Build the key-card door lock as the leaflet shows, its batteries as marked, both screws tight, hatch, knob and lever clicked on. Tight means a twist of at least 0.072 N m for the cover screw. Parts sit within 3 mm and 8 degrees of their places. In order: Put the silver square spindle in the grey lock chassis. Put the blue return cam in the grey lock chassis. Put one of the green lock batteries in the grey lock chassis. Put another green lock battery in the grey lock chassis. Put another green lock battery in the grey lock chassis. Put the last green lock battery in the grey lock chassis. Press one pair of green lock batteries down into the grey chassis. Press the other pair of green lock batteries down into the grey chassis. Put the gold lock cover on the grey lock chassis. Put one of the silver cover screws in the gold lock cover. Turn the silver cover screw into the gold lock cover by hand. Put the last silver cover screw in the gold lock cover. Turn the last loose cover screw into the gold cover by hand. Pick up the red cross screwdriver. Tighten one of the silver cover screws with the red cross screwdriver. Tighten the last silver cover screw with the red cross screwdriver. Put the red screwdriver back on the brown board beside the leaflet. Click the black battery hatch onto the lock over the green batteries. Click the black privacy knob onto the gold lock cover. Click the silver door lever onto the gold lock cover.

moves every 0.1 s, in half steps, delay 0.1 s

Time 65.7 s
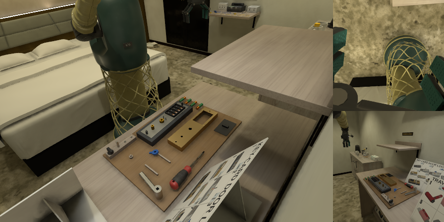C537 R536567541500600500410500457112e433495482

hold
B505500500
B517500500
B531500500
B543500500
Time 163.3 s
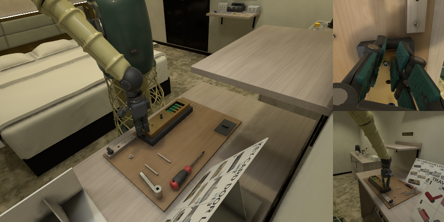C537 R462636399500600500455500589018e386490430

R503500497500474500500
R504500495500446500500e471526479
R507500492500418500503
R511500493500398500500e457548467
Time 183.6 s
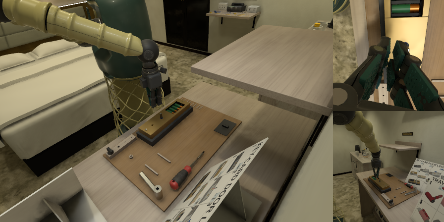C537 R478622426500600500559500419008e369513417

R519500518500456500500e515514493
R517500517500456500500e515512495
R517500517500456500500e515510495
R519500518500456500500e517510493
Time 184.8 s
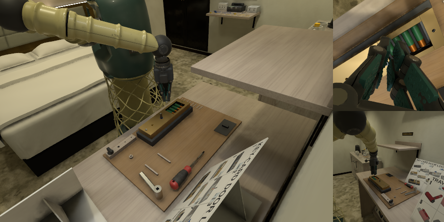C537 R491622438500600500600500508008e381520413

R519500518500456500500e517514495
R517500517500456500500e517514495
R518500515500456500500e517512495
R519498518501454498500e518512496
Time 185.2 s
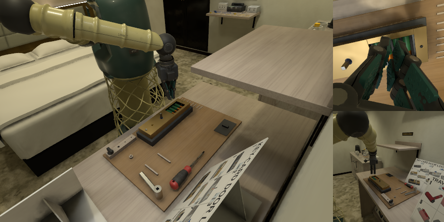C537 R495622441500600500591500541008e385522412

R518500519500454500500e518512496
R519502518500456500500e520512497
R519502518500456500500e520510499
R519502518500456500500e520510499
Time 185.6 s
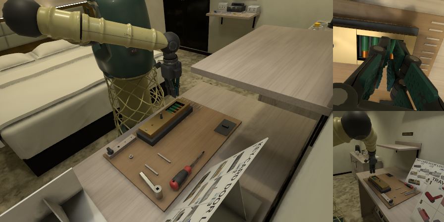C537 R499622445500600500571500570008e390525412

R517504517500456500500e520514497
R517508517500456500500e520516497
R517518517501456498500e522518497
R517526517501458498500e523522496
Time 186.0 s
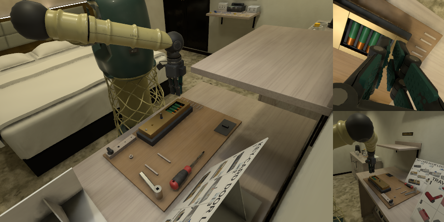C537 R502624449500600500544500590008e394528411

R513534511500472500500e521524495
R506540506500486500500e517526495
R502526501e508518496
R500508500
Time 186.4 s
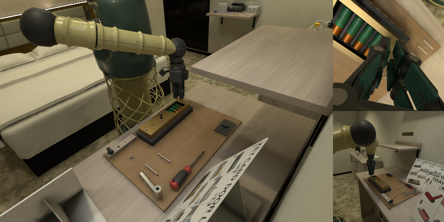C537 R504631450500600501531499595008e398533410

hold
hold
R503502499
R503502497
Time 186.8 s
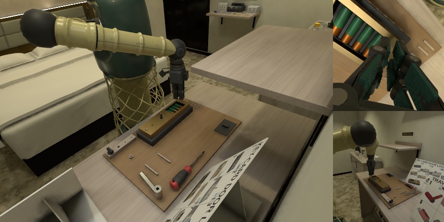C537 R504632450500600501531499595008e398533410

R503504499
R500506500
hold
hold
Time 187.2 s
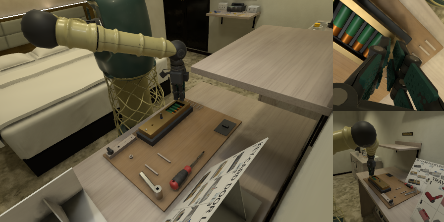C537 R504633450500600501531499595008e398533410

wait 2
R500502500
R500510500
R500518500
R500514500
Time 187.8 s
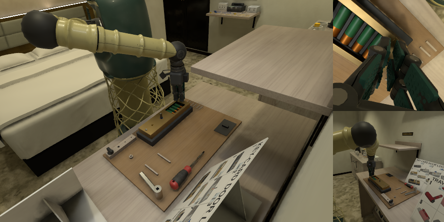C537 R504635450500600501531499595008e399534410

hold
hold
R503502503500530500500e506498502
R504502508500564500500e511494504
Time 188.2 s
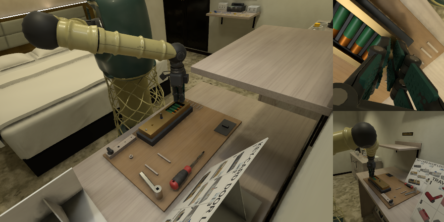C537 R504635450500600500539499592008e399534410

R507502509500586500500
R510502508500598500500e518482509
R512502507500602500500e520484509
R513502505500602500500e520484509
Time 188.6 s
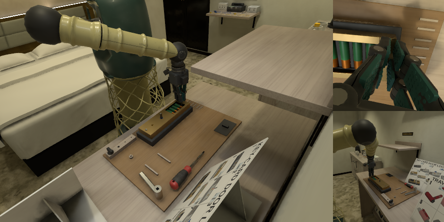C537 R506635452500600500590500545008e403530412

R514502503500602500500e519480511
R515502501500604500500e519478511
R513502498500602500500e517480511
R514502497501604498500e517476512
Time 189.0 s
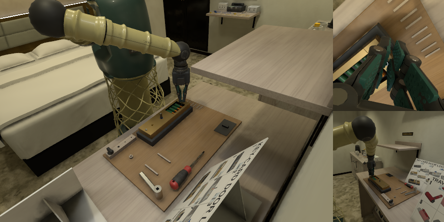C537 R509635452500600500595500469008e407526414

R513502494500606500500e518474515
R512502491498606499500e518472515
R510502491498606499500e515472516
R506502489500606500500e514472516
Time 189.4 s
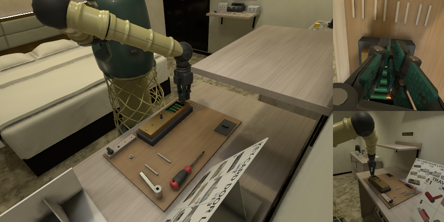C537 R511635450500600500543500410008e411520418

R504502489500608500500e511468517
R502502488498606499500e515460523
R498502489498606499500e513460524
R496502488498608499500e513460524
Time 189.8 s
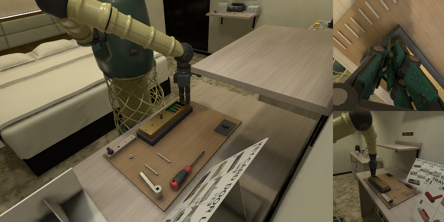C537 R511635447500600500464500407008e413512422

R493502489500608500500e514458526
R491502490500610500500e516454531
R489502494497612501500e521450537
R489502496497612501500e525448543
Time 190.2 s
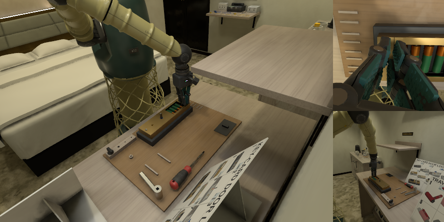C537 R508635445500600500406501465008e416503428

R487502500499612502500e528446546
R487502502499612502500e534446553
R488502504499614502500e540444561
R489502507499614502500e544446567
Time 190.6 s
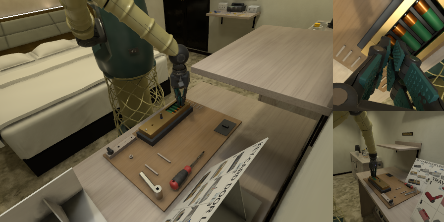C537 R505635445501600501412500547008e422491439

R493502508499600502500e545454563
R495502507499578502515e546460561
R499502504499544502510e533474544
hold
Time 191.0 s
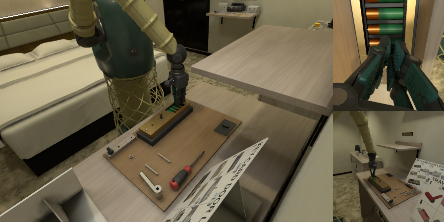C537 R504635447500600500453500588008e430483451

hold
R500502500500500500500
hold
hold
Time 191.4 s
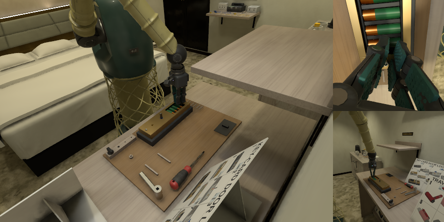C537 R504636447500600500454500589018e431483451

hold
R500498500
hold
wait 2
R503500497500474500503
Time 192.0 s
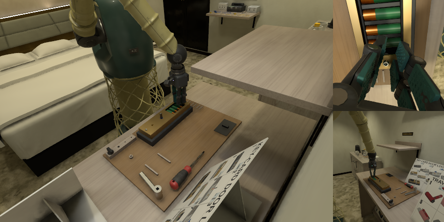C537 R504635447500600500453500589018e431483451

R504500495500446500500
R507500492500418500497e466536447
R511500493500398500500e458550434
R513500494500388500500e458554434
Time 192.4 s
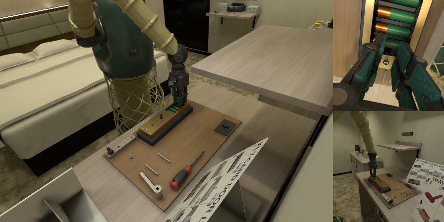C537 R505635446500600500418500557017e424490441

R514500497500386500500e464556440
R515500501500386500500e470556447
R514500503500388500500e476552455
R513502505500388500500e478550460
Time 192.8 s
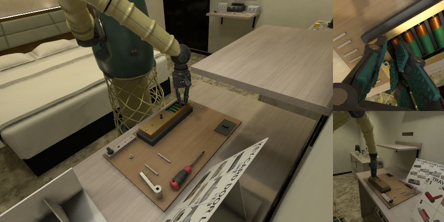C537 R508635445500600500403500474016e417502429

R512502509500390500500e483548464
R509500512500392500500e484544469
R508500513500392500500e486540474
R504500512500390500500e487540476
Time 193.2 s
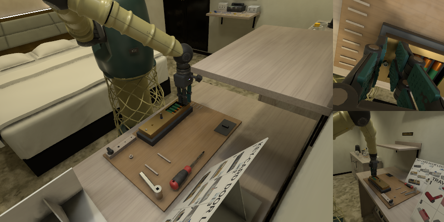C537 R511635446500600500454500411016e414512422

R502500513500390500500e487536478
R499502515500392500500e486534480
R497502514500392500500e487532483
R493500512500392500500e485534482
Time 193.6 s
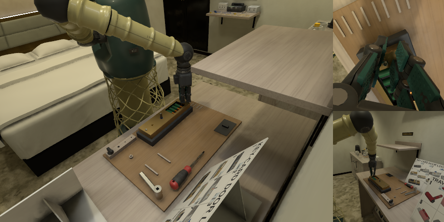C537 R511635449500600500535500406016e411519418

R491500512500394500500e483528483
R490500509500396500500e484526486
R489500507500396500500e481524487
R488500504500396500500e479524486
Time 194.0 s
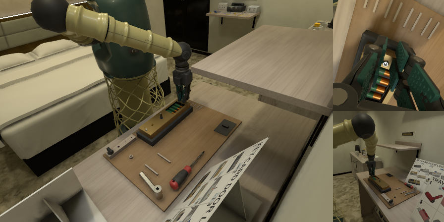C537 R510635452500600499592500460016e407525414

R487500502502398501500e479524486
R488498498500398500500e479522488
R489500496500398500500e481522489
R487500495500400500500e480520491
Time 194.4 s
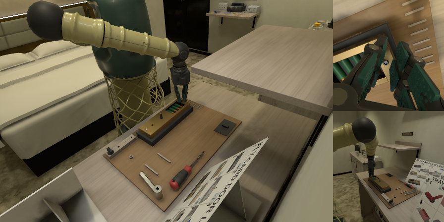C537 R507635452501600500593500537016e403530412

R490500492500400500500e482520491
R493500491500400500500e484524490
R495500490500408500500e488522491
R496500492500426500500e491516495
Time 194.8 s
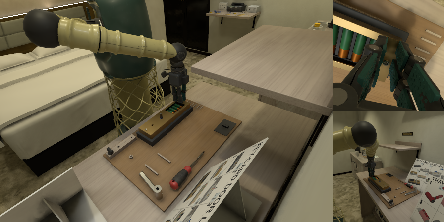C537 R504635450500600500543500590016e399535410

R498500495500448500484
R501500498500476500500
R500500500500494500500
hold
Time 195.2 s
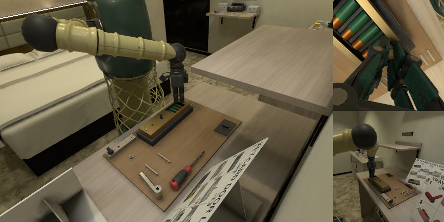C537 R504635449500600500512499599008e398536409

R501500503500512500500
R502500505500536500500e508496503
R504502508500562500500
R507500511500582500500e514484507
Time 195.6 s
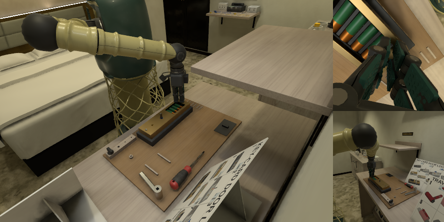C537 R504635450500600500530499595008e399534410

R509500510499596502500e518482509
R511500510500602500500e518482509
R512500509500602500500e518482509
R513500505500600500500e520482509
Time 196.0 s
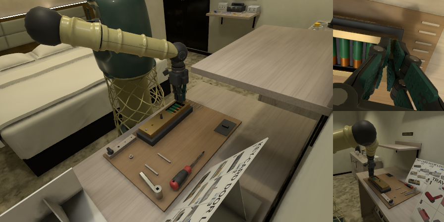C537 R506635452500600500586500551008e403530412

R514500503500600500500e517478511
R515500501498602499500e521474514
R513500498498604499500e519476513
R515500495501606498500e515476512
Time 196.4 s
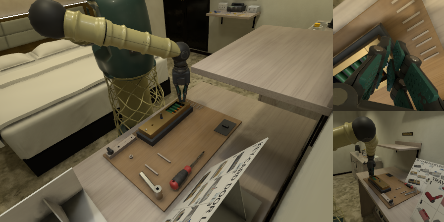C537 R509635452500600500597500477008e407525415

R513500492501606498500e516474514
R510500491498604499500e514474514
R508500490498606499500e515470516
R507500488498606499500e515466518
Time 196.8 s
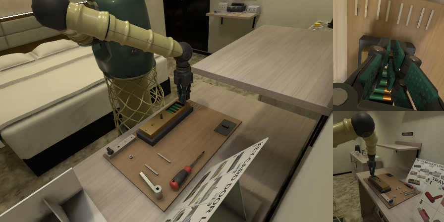C537 R511635450500600500551500414008e411520418

R502500488500606500500e514466520
R500500487500606500500e515464523
R498500489497606501500e513462522
R496500488497608501500e515460524
